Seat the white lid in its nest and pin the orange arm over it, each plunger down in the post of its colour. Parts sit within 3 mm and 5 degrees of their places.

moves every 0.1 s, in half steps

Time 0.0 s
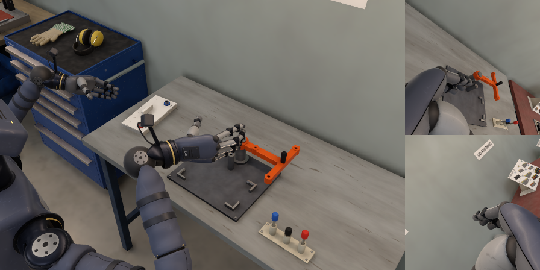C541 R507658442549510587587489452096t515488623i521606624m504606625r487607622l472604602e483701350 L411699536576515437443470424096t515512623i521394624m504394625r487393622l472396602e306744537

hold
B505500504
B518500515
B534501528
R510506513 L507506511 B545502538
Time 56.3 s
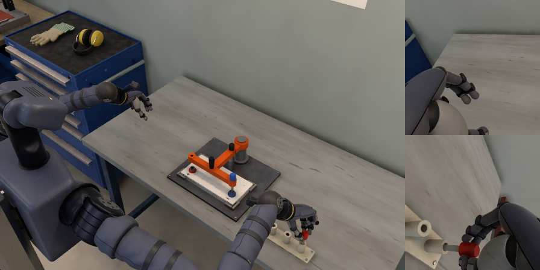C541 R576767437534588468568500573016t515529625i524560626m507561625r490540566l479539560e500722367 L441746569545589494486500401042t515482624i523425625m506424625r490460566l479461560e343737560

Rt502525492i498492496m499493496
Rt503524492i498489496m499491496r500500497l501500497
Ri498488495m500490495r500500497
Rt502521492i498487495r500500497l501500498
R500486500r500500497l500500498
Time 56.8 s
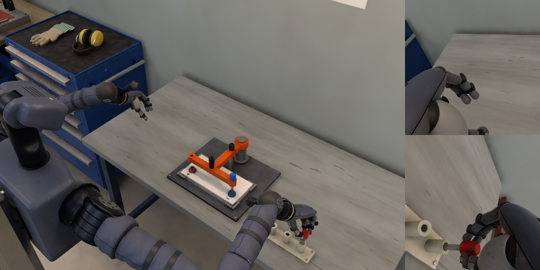C541 R576767437534588468568500573014t515532624i524560625m506561625r490540561l479540556e500722367 L441746569545589494486500401042t515482624i523425625m506424625r490460566l479461560e343737560

R500462500500498500500t502522492i498488496m499490496r500500497l500500498
R500436500
R499420501500498500500r500501497l500501498
R485416511500494500500
R465422524500490500500
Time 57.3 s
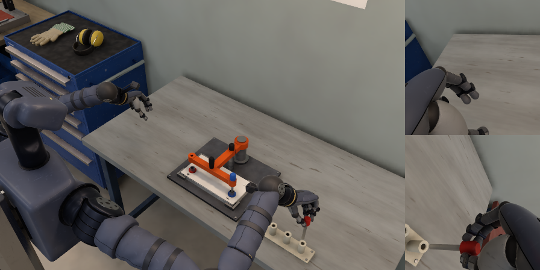C541 R574749438535588469565500576014t515532624i524560625m506561625r491541558l479541553e501719367 L441746569545589494486500401042t515482624i523425625m506424625r490460566l479461560e343737560

R445440538500486500500r499501499l500501498
R427462551500482503500
R419478559500480503500
R416484562500480503500r500501499
R416484562501480501500
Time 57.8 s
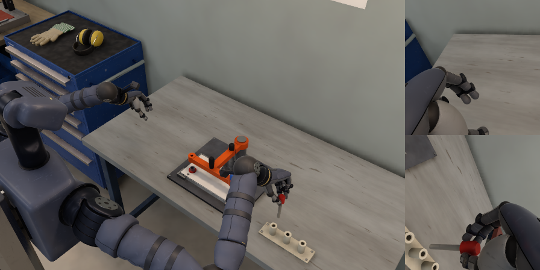C541 R554740453539589476552501586014t515532624i524560625m506561625r490542556l478541551e502719370 L441746569545589494486500401042t515482624i523425625m506424625r490460566l479461560e343737560

R414484561501480501500
R414486561500480503500
R414486561500480503500
R416484562500480503500
R416484562500480503500
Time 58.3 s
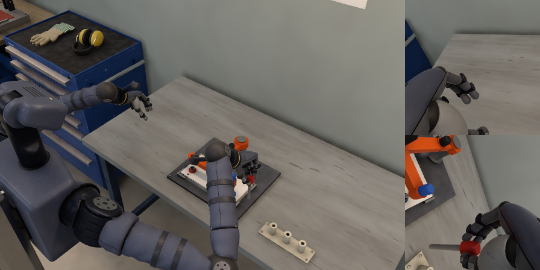C541 R534737468541589483537501593014t515532624i524560625m506561625r490542556l478541551e506724380 L441746569545589494486500401042t515482624i523425625m506424625r490460566l479461560e343737560

R414484561501480501500e516510561
R414486561501480501500
R417486561500478503500
R419488565500476503500
R420490567500474503500
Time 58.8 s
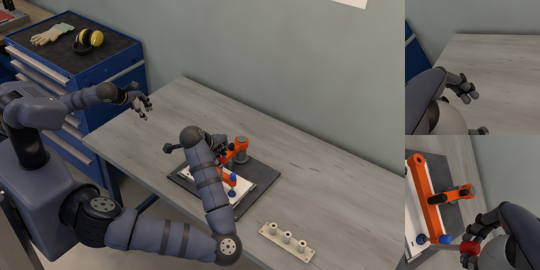C541 R509733487543590493515501599014t515532624i524560625m506561625r490542556l478541551e510727399 L441746569545589494486500401042t515482624i523425625m506424625r490460566l479461560e343737560

R421492571500470503500
R425496572501470501500
R432498574501470501500
R444502574501474501500
R453506576500478503500
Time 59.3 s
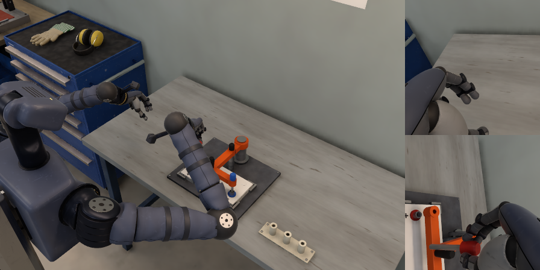C541 R491732507542591504489501599014t515532624i524560625m506561625r490542556l478541551e508729421 L441746569545589494486500401042t515482624i523425625m506424625r490460566l479461560e343737560

R466508575501482501500
R475510573501486501500
R482510563501490501500
R487508548501494501500i497487495m500490496r500501500
R492504527503496500500
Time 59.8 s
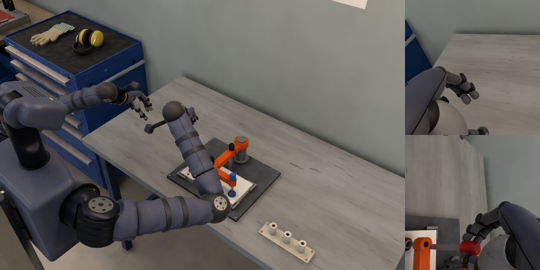C541 R486735523540591508480501598014t515532624i524560625m506561625r490542556l478541551e504730435 L441746569545589494486500401042t515482624i523425625m506424625r490460566l479461560e343737560

R497502511
hold
hold
hold
R500502497500500497500
R499506496502500496500
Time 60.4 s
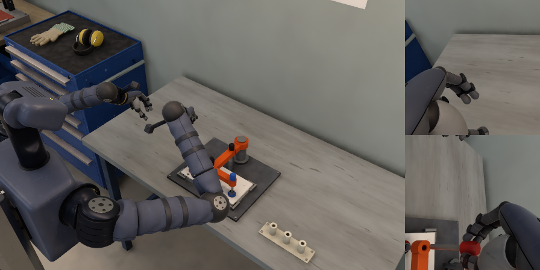C541 R486735524541591509479500598014t515532624i524560625m506561625r490543556l478541551e504730436 L441746569545589493486500401042t515482624i523425625m506424625r490460566l479461560e343737560

R499512496502500496500
R500516497
R499520499501500499500
R499524499
R500530500
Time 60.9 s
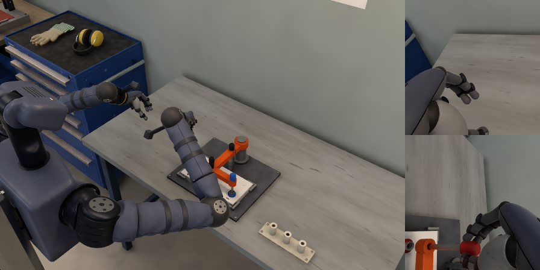C541 R486740523543590510479499598014t515532624i524560625m506561625r490543556l478541551e504733434 L441746569545589494486500401042t515482624i523425625m506424625r490460566l479461560e343737560

R500538500
R500546500
R500550500
R500552500
R499548499
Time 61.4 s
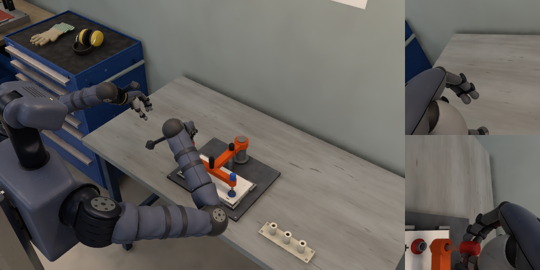C541 R486752524543590510479499598014t515532624i524560625m506561625r490543556l478541551e503740430 L441746569545589494486500401042t515482624i523425625m506424625r490460566l479461560e343737560

R499538499
R499530499
R500524500
R501518499
R500510500
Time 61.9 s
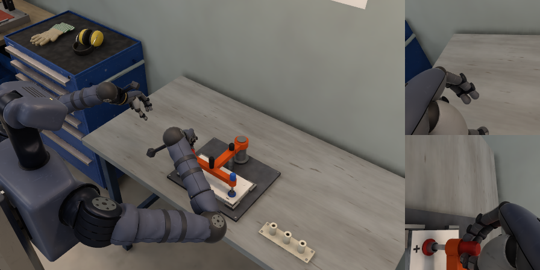C541 R486759524543590510479499598014t515532624i523560625m506561625r490543556l478541551e502743427 L441746569545589494486500401042t515482624i523425625m506424625r490460566l479461560e343737560

hold
R501508499
hold
Rt502517495i499491497m500493497
R501506499t501506499i500497499m500497499
R501502499t500499500i500501500m500501500
